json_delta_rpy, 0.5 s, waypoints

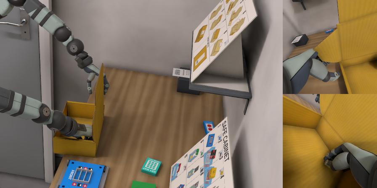R 637 9 794, 3 24 -97, 87 48 14, 0, tips 12 34 102, 18 41 105, 4 37 102, -10 39 100. L 637 198 901, 9 -49 -86, -92 -37 11, 41, tips 12 -13 104, 18 -67 105, 3 -66 105, -10 -66 102. Base. Camera 905 -1167 1812, -5 84 -54, 99 13 10

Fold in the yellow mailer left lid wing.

{"right": {"position": {"x": -1.8, "y": -0.1, "z": -9.5}, "rotation": {"roll": 0.2, "pitch": 1.0, "yaw": 0.0}, "thumb": {"thumb_x": 4.0, "thumb_y": 28.5, "thumb_z": -13.8}, "index": {"index_x": -1.9, "index_y": -17.2, "index_z": -8.0}, "middle": {"middle_x": 0.0, "middle_y": -3.5, "middle_z": -1.0}, "ring": {"ring_x": -0.7, "ring_y": 4.0, "ring_z": 2.3}}, "left": {"position": {"x": -15.0, "y": -23.0, "z": -1.7}, "rotation": {"roll": 12.0, "pitch": -11.2, "yaw": -8.1}, "grip": 0.49, "thumb": {"thumb_x": 0.1, "thumb_y": 0.2, "thumb_z": 0.0}, "index": {"index_x": 0.0, "index_y": 2.5, "index_z": 0.0}, "middle": {"middle_x": 0.1, "middle_y": 0.0, "middle_z": -0.1}, "ring": {"ring_x": 0.0, "ring_y": -0.2, "ring_z": 0.0}}, "base": {"forward": 0.1, "left": 0.0, "turn_left": 0.0}}
